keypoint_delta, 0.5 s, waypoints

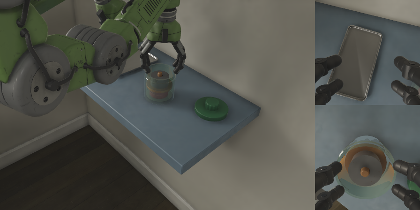R 33 476 768, 0 100 0, 100 0 3, 66, tips 18 -40 146, 18 41 146, -18 42 146, -18 -41 146. L -86 436 910, 34 85 39, 81 -5 -58, 68, tips 19 42 147, 18 -42 147, -18 -42 147, -18 42 147. Base. Camera 1446, 3 63 78, 100 -4 0

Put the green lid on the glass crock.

R531481492524501437479500561t500500500i500501501m500500500r500500500 L500500500548497466453503534t500530500i500467499m500468499r500532499 B500500500
